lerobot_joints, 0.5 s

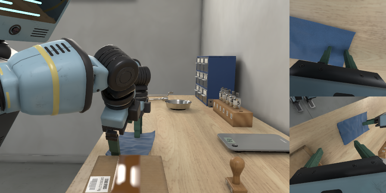R joints 130 53 -90 92 -57 76 -131, 549 -214 96, 0 57 -82, 20 80 56, 100. L joints 130 21 -97 81 99 -88 54, 574 94 14, 0 1 -100, 10 99 1, 40. Torso joints 353. Camera 617 -848 286, -2 99 -15, 100 2 1
{"right_j1.pos": 130.3, "right_j2.pos": 53.1, "right_j3.pos": -89.6, "right_j4.pos": 91.6, "right_j5.pos": -56.8, "right_j6.pos": 75.7, "right_j7.pos": -131.2, "right_grip.pos": 91, "left_j1.pos": 129.9, "left_j2.pos": 20.6, "left_j3.pos": -97.3, "left_j4.pos": 80.7, "left_j5.pos": 98.5, "left_j6.pos": -87.8, "left_j7.pos": 53.6, "left_grip.pos": 36, "t1.pos": 353.1}

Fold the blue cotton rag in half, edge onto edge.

{"right_j1.pos": 130.3, "right_j2.pos": 53.0, "right_j3.pos": -89.6, "right_j4.pos": 91.4, "right_j5.pos": -56.8, "right_j6.pos": 75.8, "right_j7.pos": -131.2, "right_grip.pos": 91, "left_j1.pos": 129.5, "left_j2.pos": 20.6, "left_j3.pos": -97.5, "left_j4.pos": 80.7, "left_j5.pos": 98.5, "left_j6.pos": -87.7, "left_j7.pos": 53.6, "left_grip.pos": 25, "t1.pos": 353.0}
